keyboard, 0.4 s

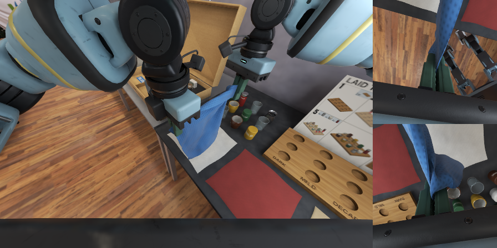R 158 241 336, -8 99 -5, -51 0 86, 3. L -24 241 193, 4 100 3, 63 0 -78, 2. Base. Head 0 49. Camera 1323, 0 75 66, 100 0 0

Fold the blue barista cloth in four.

R> z3 L> x2
